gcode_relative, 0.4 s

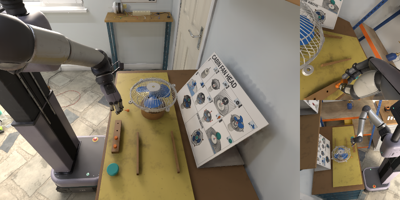R 384 -208 151, 0 0 -100, 45 -89 0, 7, tips 13 28 104, 20 48 105, 5 48 105, -8 35 49. Base. Camera 484 -657 630, 4 72 -69, 100 -5 1

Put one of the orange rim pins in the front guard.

G91 G1 X35.7 Y42.1 Z16.6 A-0.1 B0.0 C-7.2 S0.0
M100 (thumb) 0.0 1.1 -1.0
M100 (index) -0.5 -1.8 -0.2
M100 (middle) 0.0 -0.6 -1.1
